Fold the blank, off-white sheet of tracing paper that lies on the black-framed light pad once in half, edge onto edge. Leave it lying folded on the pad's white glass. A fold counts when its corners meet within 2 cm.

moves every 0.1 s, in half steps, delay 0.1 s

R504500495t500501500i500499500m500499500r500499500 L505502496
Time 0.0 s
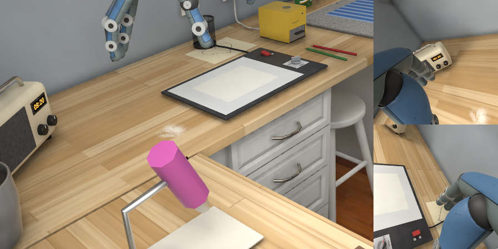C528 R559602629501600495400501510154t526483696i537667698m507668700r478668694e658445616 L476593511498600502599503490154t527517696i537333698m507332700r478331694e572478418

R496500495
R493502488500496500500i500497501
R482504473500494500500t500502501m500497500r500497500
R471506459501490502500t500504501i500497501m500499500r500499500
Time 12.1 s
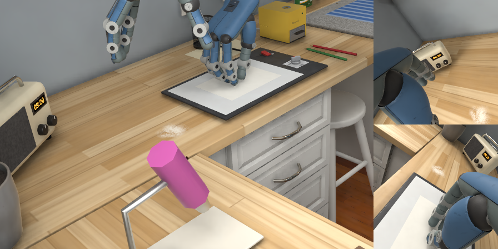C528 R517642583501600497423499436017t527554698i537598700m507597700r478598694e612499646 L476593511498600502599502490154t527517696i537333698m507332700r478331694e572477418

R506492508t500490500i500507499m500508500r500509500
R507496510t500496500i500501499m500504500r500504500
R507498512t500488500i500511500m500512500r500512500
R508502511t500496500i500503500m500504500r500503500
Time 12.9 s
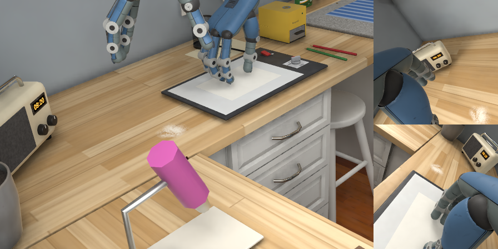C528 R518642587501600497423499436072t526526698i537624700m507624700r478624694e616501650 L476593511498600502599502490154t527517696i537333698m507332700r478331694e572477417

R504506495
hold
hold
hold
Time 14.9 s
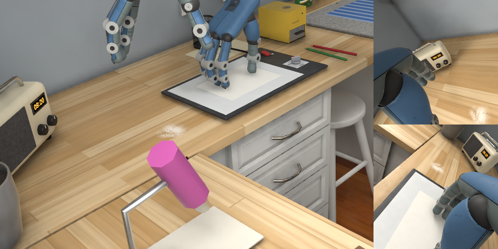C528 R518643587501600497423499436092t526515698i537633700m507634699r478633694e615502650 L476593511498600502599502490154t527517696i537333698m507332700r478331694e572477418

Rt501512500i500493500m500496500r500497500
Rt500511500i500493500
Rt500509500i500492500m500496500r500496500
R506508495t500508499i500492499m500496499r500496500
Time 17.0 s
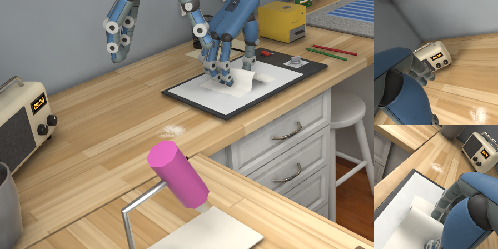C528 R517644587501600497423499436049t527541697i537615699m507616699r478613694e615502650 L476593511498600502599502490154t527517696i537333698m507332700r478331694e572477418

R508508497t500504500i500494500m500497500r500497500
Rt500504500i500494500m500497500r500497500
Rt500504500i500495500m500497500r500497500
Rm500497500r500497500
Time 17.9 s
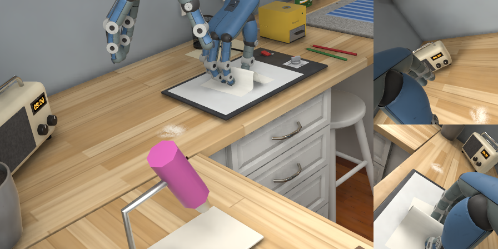C528 R517643587501600497423498436039t527544697i537609699m507610699r478605694e615502650 L476593510498600502599502490154t527517696i537333698m507332700r478331694e572477418

Rt500498501
R509506498t500497501i500499500r500502500
Rt500498501i500501500m500501501r500501500
Rt500502500i500497500m500499500
Rt500506499i500495499m500498500r500499500
Rt500508498i500493499m500497499
Rt500508499m500497500r500498500
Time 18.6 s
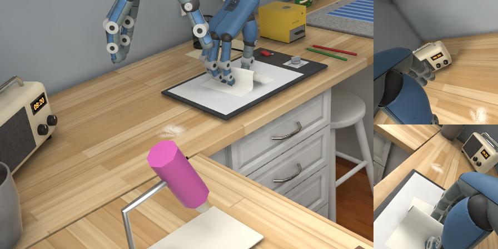C528 R517643587501600497423499436034t527548697i537608699m507608699r478605694e615502650 L476593511498600502599502490154t527517696i537333698m507332700r478331694e572477418

Ri500494499
Rm500498500r500498500
R508508497t500503499i500494499m500497499r500498500
Rr500498500
R508506497r500498500
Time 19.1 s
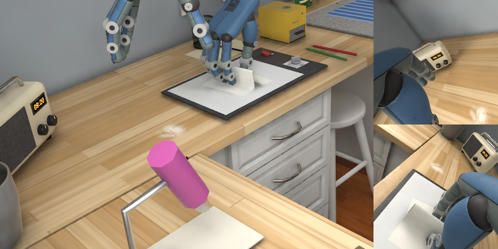C528 R517644587501600497423498436025t527553696i537604699m508605699r478602694e615502650 L476593511498600502599502490154t527517696i537333698m507332700r478331694e572477418

hold
Rt500501500
R509508498i500496499m500499500
hold
Rr500499500
Rt500501500
hold
Ri500496499
Rm500499500
hold
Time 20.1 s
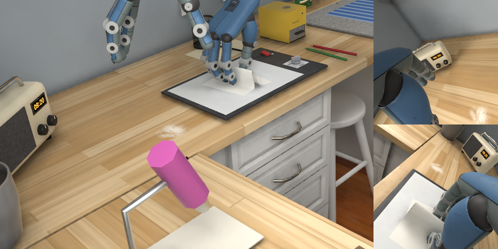C528 R517644587501600496423498436021t527555695i537602698m508602698r478600694e615502650 L476593510498600502599502490154t527517696i537333698m507332700r478331694e572477418

Rt500501500
Rr500499500
hold
Ri500495500
Rt500501500
hold
R510508497t500502500m500498500r500499500
Ri499495499
hold
Rt500502500i500494499r500498500
R509506498m500499500
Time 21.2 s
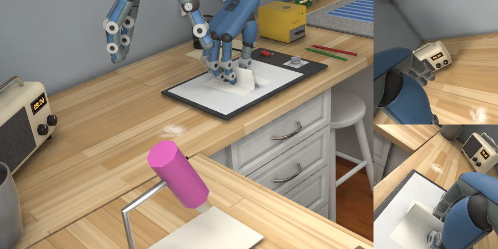C528 R517643587501600496423498436017t527558696i537601699m508600698r478598694e615502650 L476593510498600502599502490154t527517696i537333698m507332700r478331694e572477418

hold
Rt500501500i500495499m500498500r500499500
Rt500502500r500499500
hold
Rt500503499i500495499m500498500r500498500
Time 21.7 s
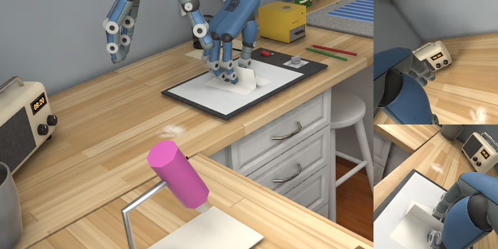C528 R517644587501600497423499436012t528560696i537597699m508598698r478596694e615502650 L476593511498600502599502490154t527517696i537333698m507332700r478331694e572477418

Rt500504499i500495499
R508504497i500494499m500498500
R508502497r500499500
Rt500502500m500498500r500499500
Ri500497499r500498500
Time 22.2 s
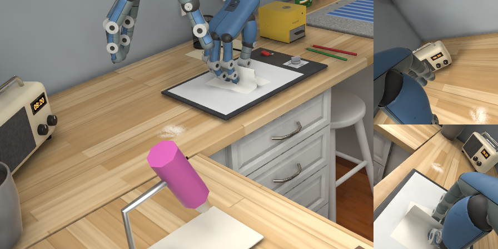C528 R518644587501600497423499436006t528563695i537593698m508596698r478594694e615502650 L476593511498600502599502490154t527517696i537333698m507332700r478331694e572477418

Rt500502499m500498500
Rt500502499i500497499r500498500
hold
hold
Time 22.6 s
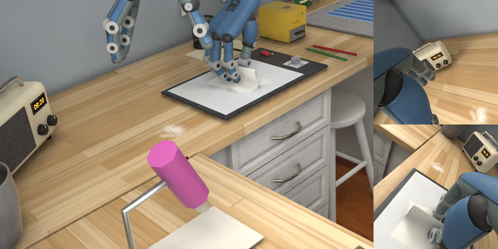C528 R518644587501600497423499436003t528564695i537592698m508594698r478592694e615502650 L476593511498600502599502490154t527517696i537333698m507332700r478331694e572477418

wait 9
R504498495
R504494495
R504490495
R502488493
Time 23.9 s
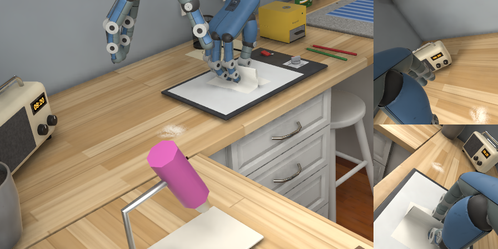C528 R518643587502600497423499436002t528565695i537591698m508594698r478592694e615501650 L476593511498600502599502490154t527517696i537333698m507332700r478331694e572477418

R502484493
R502482493
R501478494
R501476494
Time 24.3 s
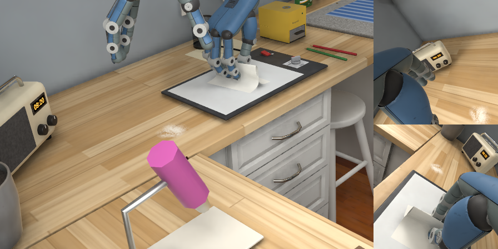C528 R518641587501600497423499436002t528565694i537590698m508594698r478592694e616501650 L476593511498600502599502490154t527517696i537333698m507332700r478331694e572477418

R501474494
R501474494
R502474493
R500474493
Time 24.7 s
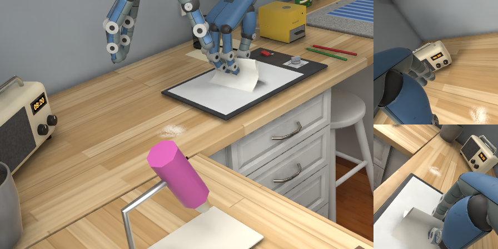C528 R517637587501600497423499436001t528565694i537590698m508594698r478592694e618499651 L476593511498600502599502490154t527517696i537333698m507332700r478331694e572477417

R500472493
R498472494m500499500
R498474494
R500474493
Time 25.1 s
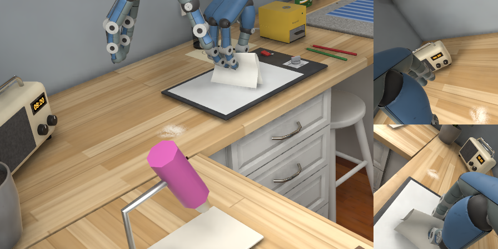C528 R517633586501600497423499436001t528565694i537590697m508594698r478592694e620498651 L476593510498600502599502490154t527517696i537333698m507332700r478331694e572477417

R498476491e470546503
R498476491e470546503
R498480494e468544501
R499484496t500501500e465542497
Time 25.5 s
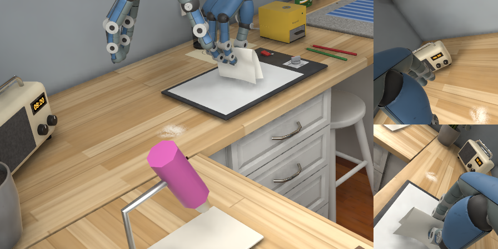C528 R516629586502600498423500436000t528565694i537590697m508593698r478592694e622498652 L476593510498600502599502490154t527517696i537333698m507332700r478331694e572477418

R498486494e464540495
R501490494i499499500e460540493
R502492496t500501500r500499500e460538493
Ri500498500e460538493
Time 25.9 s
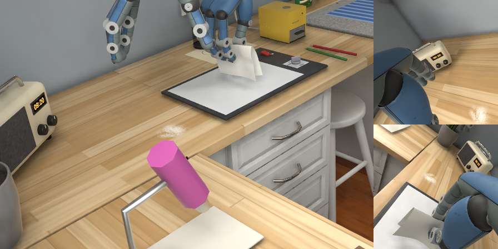C528 R515627585501600497423500436000t528565695i536590698m508593698r478592694e622498652 L476593511498600502599502490154t527517696i537333698m507332700r478331694e572477418

Rt500502500
Rm500499500
R503500498i500498500r500499500
Rt500503499
